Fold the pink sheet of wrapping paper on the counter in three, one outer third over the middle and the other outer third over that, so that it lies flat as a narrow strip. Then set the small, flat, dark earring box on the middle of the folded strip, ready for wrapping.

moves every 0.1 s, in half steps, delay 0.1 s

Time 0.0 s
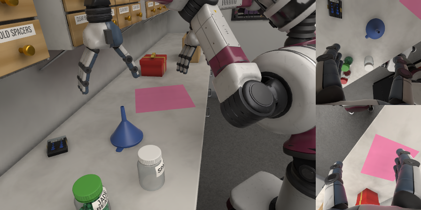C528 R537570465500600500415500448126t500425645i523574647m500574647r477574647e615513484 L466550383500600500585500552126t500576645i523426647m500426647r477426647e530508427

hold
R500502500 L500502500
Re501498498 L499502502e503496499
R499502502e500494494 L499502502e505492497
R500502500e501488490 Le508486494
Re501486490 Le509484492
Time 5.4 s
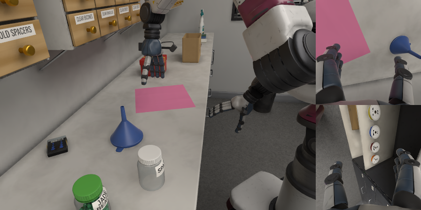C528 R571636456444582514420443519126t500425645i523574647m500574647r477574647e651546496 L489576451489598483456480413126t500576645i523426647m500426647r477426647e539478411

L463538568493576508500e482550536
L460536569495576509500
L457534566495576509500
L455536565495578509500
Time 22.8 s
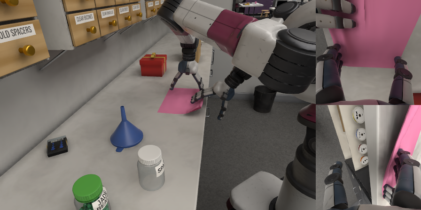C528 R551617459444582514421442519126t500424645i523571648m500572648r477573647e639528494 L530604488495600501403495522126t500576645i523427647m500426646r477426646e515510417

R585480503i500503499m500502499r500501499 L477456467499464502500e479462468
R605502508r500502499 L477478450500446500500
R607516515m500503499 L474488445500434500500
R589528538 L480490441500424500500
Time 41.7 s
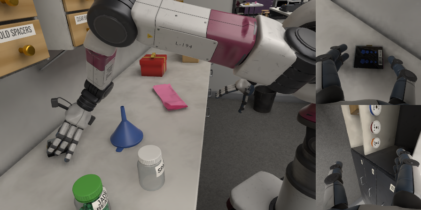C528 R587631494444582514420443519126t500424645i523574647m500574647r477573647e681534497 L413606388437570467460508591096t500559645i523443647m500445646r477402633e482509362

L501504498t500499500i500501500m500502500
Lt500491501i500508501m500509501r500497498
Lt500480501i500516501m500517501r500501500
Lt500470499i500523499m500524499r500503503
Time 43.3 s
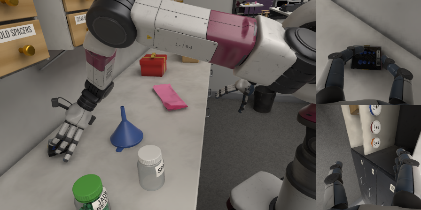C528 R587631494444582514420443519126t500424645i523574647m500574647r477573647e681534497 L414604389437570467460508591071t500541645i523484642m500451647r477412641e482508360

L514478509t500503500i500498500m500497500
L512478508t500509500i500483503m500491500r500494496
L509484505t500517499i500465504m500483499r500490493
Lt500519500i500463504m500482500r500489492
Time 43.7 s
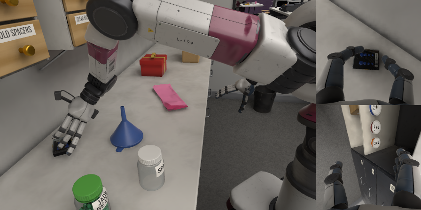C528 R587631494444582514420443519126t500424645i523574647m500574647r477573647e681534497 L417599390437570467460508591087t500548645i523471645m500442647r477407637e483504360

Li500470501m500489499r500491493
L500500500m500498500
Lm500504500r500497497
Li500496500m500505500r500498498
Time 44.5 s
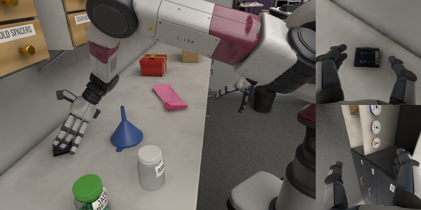C528 R587631494444582514420443519126t500424645i523574647m500574647r477573647e681534497 L419601390436570469464508593102t500560645i523442647m500441647r477400632e483504359

L494522494500502500500e494516498
L484526492r500497498e492522504
L485524493
L491514495r500497497
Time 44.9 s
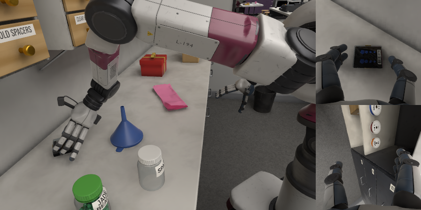C528 R587631494444582514420443519126t500424645i523574647m500574647r477573647e681534497 L417606389436570469464508593101t500560645i523442647m500441647r477399630e482507359

Lr500499499
L498504499
hold
Lt500497500i500503500m500503500
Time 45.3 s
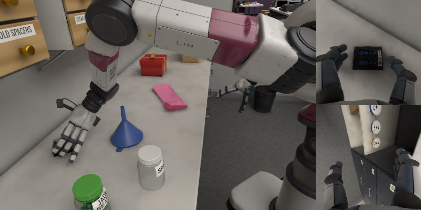C528 R587631494444582514420443519126t500424645i523574647m500574647r477573647e681534497 L417606389435570470465507593101t500560645i523442647m500441647r477398629e482508359

Lt500489500i500512500m500511500
Li500512500m500512500
Lt500489500i500512500m500512500
Lt500492500i500512500m500512500
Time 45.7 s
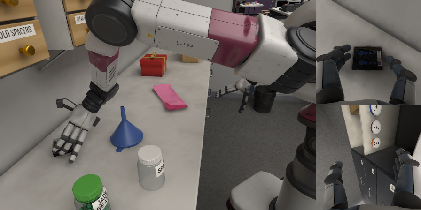C528 R587631494444582514420443519126t500424645i523574647m500574647r477573647e681534497 L417606389435570470464507593083t500553645i523453647m500452647r477398629e482508359

Lt500493500i500511500m500512500
Lt500493500i500505500m500505500
Lt500491500i500504500m500505500
Lt500490500i500508499m500508499r500502502
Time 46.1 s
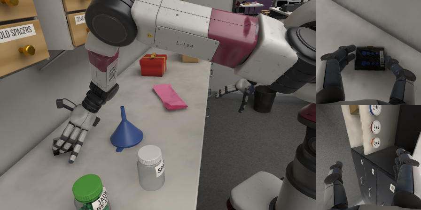C528 R587631494444582514420443519126t500424645i523574647m500574647r477573647e681534497 L417606389436570470464507593072t500549645i523462647m500459647r477398629e482508359

Lt500477498i500518497m500520497r500506505
Lt500465493i500526493m500531493
Li500521494r500506505
Lt500464491i500518495m500538490r500506505
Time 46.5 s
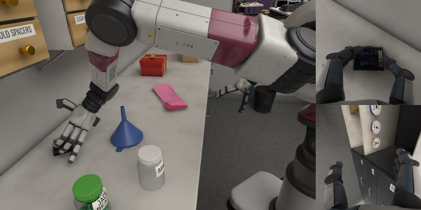C528 R587631494444582514420443519126t500424645i523574647m500574647r477573647e681534497 L417606389436570470464507593067t500542645i523485641m500457647r477403634e482508359

Lt500469493i500508499m500537492r500506505
Lt500477496i500500502m500533494r500507505
L500500500t500486498i500495503m500525497r500504503
L506492502t500495500i500498501m500510500r500499499
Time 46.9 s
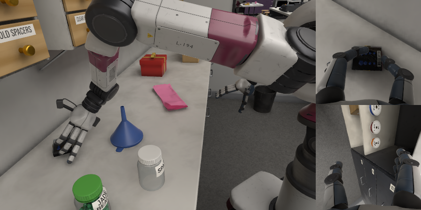C528 R587631494444582514420443519126t500424645i523574647m500574647r477573647e681534497 L417606389436570470464508593067t500541644i523490642m500455647r477410639e482508359

L511482504t500501500i500501498m500501500r500496497
L515476507t500502500i500500498m500499500
L515478507t500503500i500498499m500498500
L515480507t500503500i500496500m500497500
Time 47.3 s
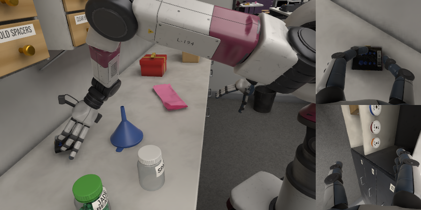C528 R587631494444582514420443519126t500424645i523574647m500574647r477573647e681534497 L420602390436570470465508593073t500544645i523489640m500453647r477409639e483504359

L513480506t500511500i500477504m500489499r500495497
L509484505t500518500i500461506m500481499
Lt500518500i500458505m500482499r500491493
Lt500511500i500469502m500490499r500492494
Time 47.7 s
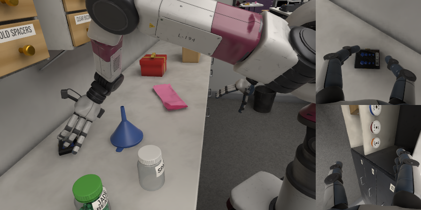C528 R587631494444582514420443519126t500424645i523574647m500574647r477573647e681534497 L422599391436570470464508593097t500555645i523464646m500440647r477406636e484502358

Li500483500m500499500r500493494
Lm500504500
Lm500505500
L502502501t500499500i500501500m500506500
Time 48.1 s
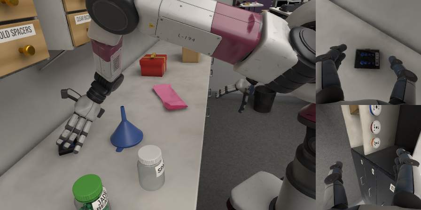C528 R587631494444582514420443519126t500424645i523574647m500574647r477573647e681534497 L421599391436570470464508593106t500561645i523441647m500437647r477398630e484502358

L512508502i500501500e497508497
L518516502e498506499
L507522498e496512505
L491524495
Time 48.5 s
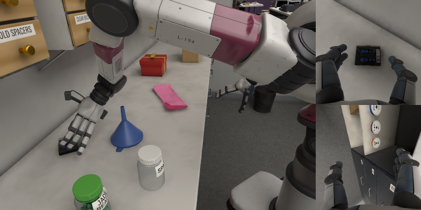C528 R587631494444582514420443519126t500424645i523574647m500574647r477573647e681534497 L424602391436570470464508593102t500561645i523441647m500441647r477398629e483504359

L484526491
L485522493
L493512496
hold
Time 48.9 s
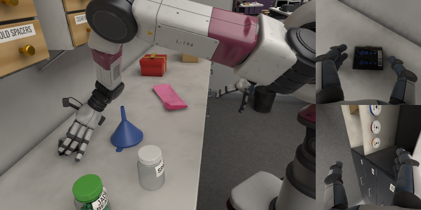C528 R587631494444582514420443519126t500424645i523574647m500574647r477573647e681534497 L421606390436570470464508593102t500561645i523441647m500441647r477398629e483506360

hold
Lm500501500
Lt500492500i500509500m500509500
Lt500489500i500512500m500512500
Lt500489500i500511500m500512500
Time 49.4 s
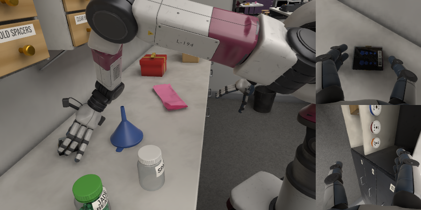C528 R587631494444582514420443519126t500424645i523574647m500574647r477573647e681534497 L421606390436570470464507593092t500557645i523448647m500447647r477398629e483506359

Lt500491500i500512500m500512500
Lt500493500i500512500m500512500
Lt500493500i500511500m500510500
Lt500492500i500505500m500505500
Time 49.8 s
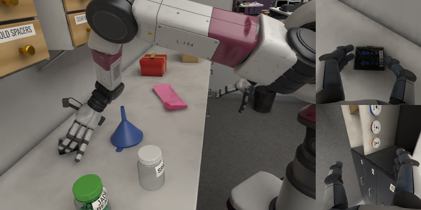C528 R587631494444582514420443519126t500424645i523574647m500574647r477573647e681534497 L421606390436570470464507593073t500550645i523461647m500460647r477398629e483506359

Lt500495500i500504499m500505499
Lt500481499i500513498m500516498r500505504
Lt500468495i500523494m500527494r500506505
Lt500465493i500523494m500529493r500506505
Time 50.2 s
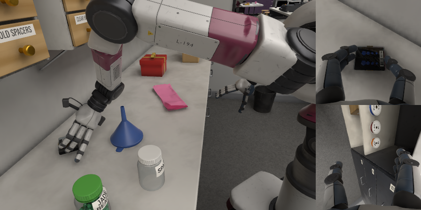C528 R587631494444582514420443519126t500424645i523574647m500574647r477573647e681534497 L421606390436570470464508593068t500546645i523473645m500459646r477401632e483507360

Lt500464492i500521494m500537491r500506505
Lm500541490r500506505
Lt500475495i500503501m500536494r500507505
Lt500483497i500495503m500530495r500506504
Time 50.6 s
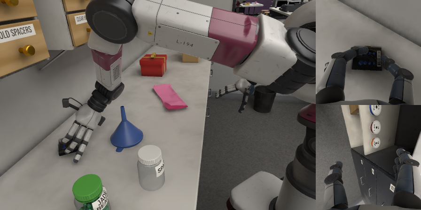C528 R587631494444582514420443519126t500424645i523574647m500574647r477573647e681534497 L421606390436570470464508593067t500540645i523492640m500455647r477407637e483507360

L504496501t500492499i500496502m500515499r500501501
L509486505t500501500i500500499m500501500r500495497
L513478506t500501500i500501498m500499500
L515476507t500502500i500499499m500498500
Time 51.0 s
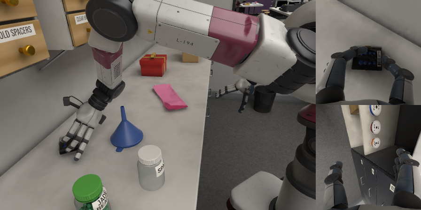C528 R587631494444582514420443519126t500424645i523574647m500574647r477573647e681534497 L422605390436570470464508593071t500542645i523489641m500454647r477407637e483505359

L515478507t500503500i500497500m500497500
L515478507t500508500i500483503m500492500r500496497e504488495
L509484505t500518500i500463506m500483499e503492492
L504494501t500519500i500459505m500481499
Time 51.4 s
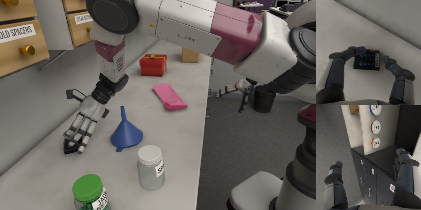C528 R587631494444582514420443519126t500424645i523574647m500574647r477573647e681534497 L425599392436570470464508593086t500549645i523475644m500445647r477405635e484502358

L502500501t500513500i500468503m500488500r500496496
Li500481500m500497500r500496496
Li500490500m500504500
Lm500506500
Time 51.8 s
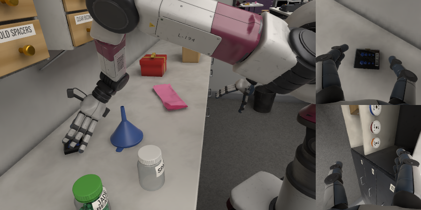C528 R587631494444582514420443519126t500424645i523574647m500574647r477573647e681534498 L426599392436570470464508593108t500561645i523442647m500435647r477404635e484501358

Lt500499500i500499500m500507500
L508504501500502500500
L521512501500506500500
L515518499m500501500
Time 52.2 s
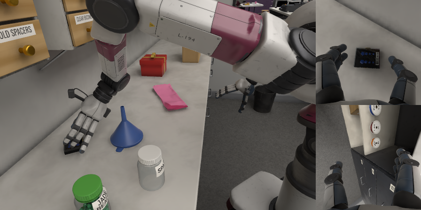C528 R587631494444582514420443519126t500424645i523574647m500574647r477573647e681534498 L428600392435570471466508594101t500560645i523441647m500441647r477404635e484501358

L499524496
L485526493
L484526492e492522499
L489516494
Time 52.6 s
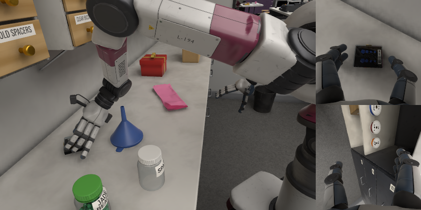C528 R587631494444582514420443519126t500424645i523574647m500574647r477573647e681534498 L426605391435570471467508594101t500560645i523441647m500441647r477404635e484503359

L494506498
hold
hold
Lt500499500i500501500m500501500r500493494
Lt500491500i500509500m500510500
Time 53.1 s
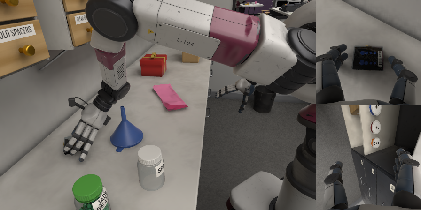C528 R587631494444582514420443519126t500424645i523574647m500574647r477573647e681534498 L425606391435570472467507594100t500560645i523441647m500442647r477403634e483505359

Lt500489500i500511500m500512500r500494495
Lt500489500i500511500m500512500
Lt500491500i500511500m500512500
Li500512500m500512500
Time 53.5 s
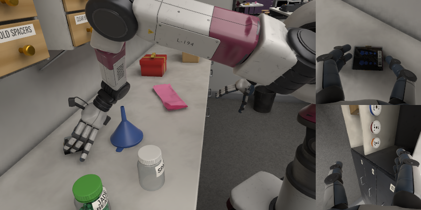C528 R587631494444582514420443519126t500424645i523574647m500574647r477573647e681534498 L425606391435570472467507594079t500551645i523453647m500454647r477398630e483505359

Lt500494500i500511500m500505500
Lt500492500i500505500m500505500
Lt500500501i500501500m500502500
Lt500486500i500510498m500514498r500502502
Lt500473496i500521495m500525495r500505504
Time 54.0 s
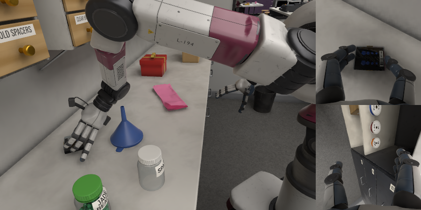C528 R587631494444582514420443519126t500424645i523574647m500574647r477573647e681534498 L425606391435570471467508594072t500549645i523462647m500459647r477398629e483505359

L500502500t500464493i500526494m500530493r500508507
Li500518495m500531493
Lt500464491i500515496m500539490r500506505
Lt500471493i500506499m500537492r500506505
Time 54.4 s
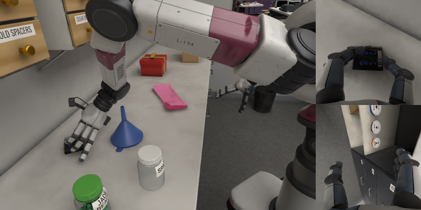C528 R587631494444582514420443519126t500424645i523574647m500574647r477573647e681534498 L425606391435570471467508594067t500541645i523486641m500456647r477405635e483505359

Lt500479496i500499502m500533494r500506504
Lt500486498i500491504m500528496
Lt500492500i500489504m500522498r500503502
L504494501t500496500i500498501m500510500r500499500
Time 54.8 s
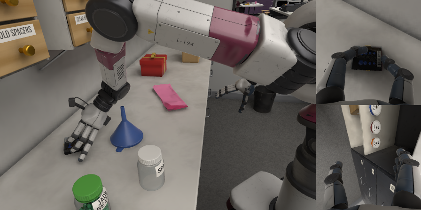C528 R587631494444582514420443519126t500424645i523574647m500574647r477573647e681534498 L425606391435570471467508594067t500541644i523486643m500455647r477411640e483505359

L509486505t500499500i500506497m500499500r500498499
L515478507t500500499i500506497m500498500
L515476507t500501500i500503498m500497500
L515476507t500503500i500498500m500497500
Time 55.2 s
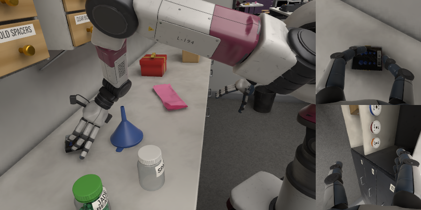C528 R587631494444582514420443519126t500424645i523574647m500574647r477573647e681534498 L427604391435570471467508594072t500543645i523488642m500453647r477410639e484503359

L513478506t500509500i500482503m500491500r500495496
L509484503t500517500i500463505m500483499
Lt500519500i500461504m500481499
L500500500t500513500i500467502m500488499r500490492
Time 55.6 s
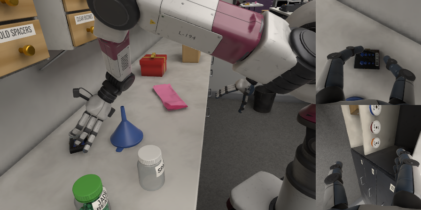C528 R587631494444582514420443519126t500424645i523574647m500574647r477573647e681534498 L430599393435570471467508594094t500553645i523466646m500441647r477408638e485500358

Lt500506500i500481500m500497500
Lm500504500
Li500496500m500506500
L502498501t500502500i500497500m500504500r500498498
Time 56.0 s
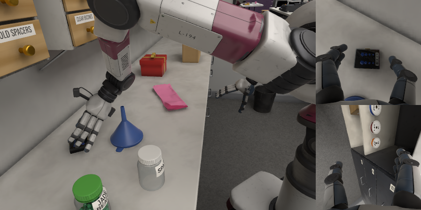C528 R587631494444582514420443519126t500424645i523574647m500574647r477573647e681534498 L430599393435570471467508594107t500561645i523441647m500436647r477399631e485500358

L513476504503500492500t500503500i500497500m500501500e503488473
L525452508506500483500m500499500r500499499
L523466506508500477500r500497497
L514498503508500477500
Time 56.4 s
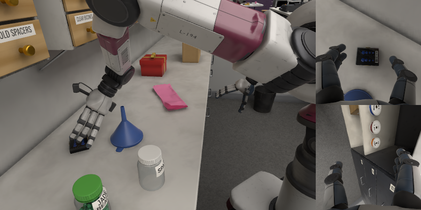C528 R587631494444582514420443519126t500424645i523574647m500574647r477573647e681534497 L434593394441576473468508594108t500564645i523438647m500438647r477400632e486496351

L498528499
L487538494502500494500
L487528494
L495510496
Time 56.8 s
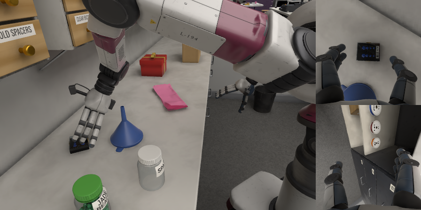C528 R587631494444582514420443519126t500424645i523574647m500574647r477573647e681534497 L433599393448582475468508594108t500564645i523438647m500438647r477400631e485499351

Le497506495
hold
hold
L492514497t500496500i500503500m500503500r500498498
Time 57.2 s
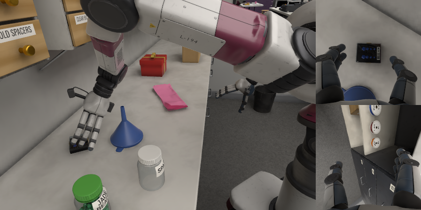C528 R587631494444582514420443519126t500424645i523574647m500574647r477573647e681534497 L433599393448582476468508594109t500564645i523438647m500438647r477400631e484500350

L485528495500498500500t500494500i500504500m500505500
L484534492i500504500
L485532493i500505500m500505500
L491518495i500504500m500504500
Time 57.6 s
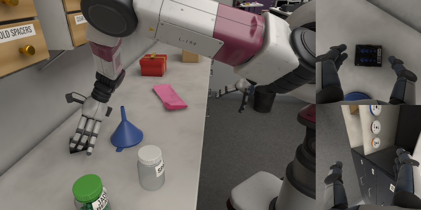C528 R587631494444582514420443519126t500424645i523574647m500574647r477573647e681534497 L430604392448582475467508594100t500560645i523441647m500441647r477400632e483503352

L497506497t500498500
hold
Lt500497500i500503500m500503500
Lt500488501i500510500m500510500r500500499
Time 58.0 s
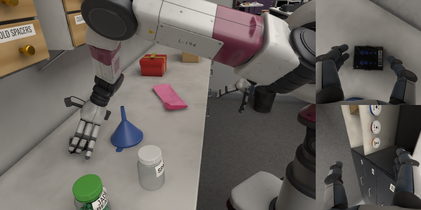C528 R587631494444582514420443519126t500424645i523574647m500574647r477573647e681534497 L429606391448582476468507594095t500559645i523445647m500445647r477400632e483504352

Lt500476500i500520500m500520500r500502502
Lt500462496i500529498m500529498r500504504
Lt500461493i500528496m500528496r500505504
Lt500466492i500523495m500529494r500506504
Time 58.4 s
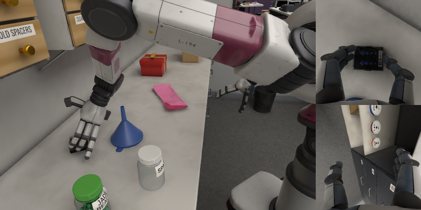C528 R587631494444582514420443519126t500424645i523574647m500574647r477573647e681534497 L429606391448582476467507594068t500542645i523469646m500456647r477405636e483504353

Lt500467491i500514497m500535492r500505503
Lt500467490i500514496m500542490r500503502
Lm500544490r500505503
Lt500473493i500504499m500537493r500507504
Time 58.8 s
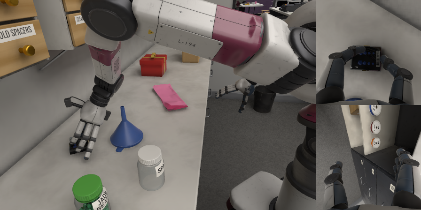C528 R587631494444582514420443519126t500424645i523574647m500574647r477573647e681534497 L429606391448582475467508594066t500538644i523488641m500453646r477410639e483504353

Lt500478495i500496502m500533495r500505503
Lt500483497i500491503m500529496r500504502
L499498502t500488499i500489504m500526498r500504502
L503478509t500489499i500491503m500525498e502494494
